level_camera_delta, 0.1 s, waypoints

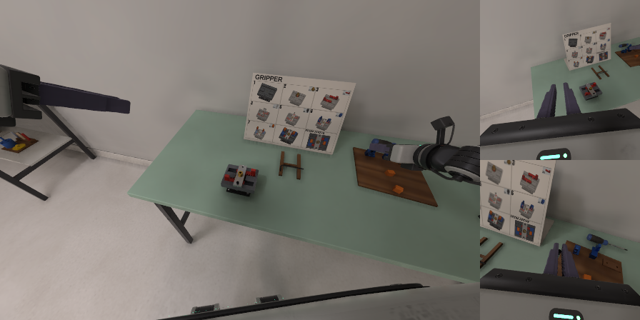R 497 399 429, 5 58 82, 100 -1 -5, 9. L -233 153 281, 35 58 73, 90 0 -43, 19. Base. Head -7 48. Camera 529, 0 74 67, 100 0 0

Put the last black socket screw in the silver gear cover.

R446493496500486500492 L501501500500500500500 B500500500 E500500
